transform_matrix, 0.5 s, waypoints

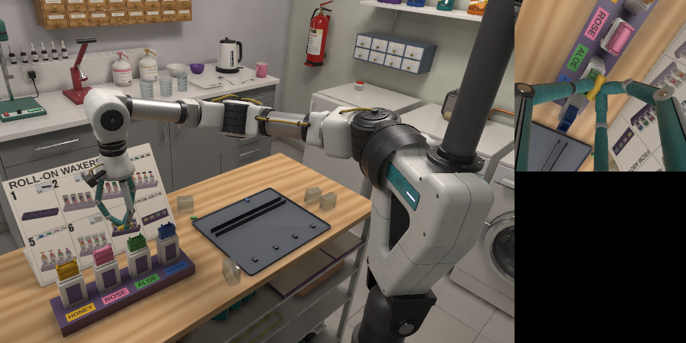R 608 -267 213, 0 0 -100, 57 -82 0, 5, tips 0 -15 199, 5 4 199, -4 4 199. Base. Camera 395 517 811, -13 -86 -49, -99 11 6
matrix: 0.824 0.566 0.001 0.608 0.566 -0.824 -0.001 -0.267 0.000 0.001 -1.000 0.213; gripper: 0.005; thumb: 0.000 -0.015 0.199; index: 0.005 0.004 0.199; middle: -0.004 0.004 0.199
base: 0.000 0.000 0.000

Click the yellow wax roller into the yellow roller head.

matrix: 0.835 0.550 0.010 0.700 0.550 -0.835 0.004 -0.205 0.010 0.002 -1.000 0.205; gripper: 0.000; thumb: 0.000 -0.005 0.196; index: -0.005 -0.003 0.194; middle: 0.007 -0.003 0.194
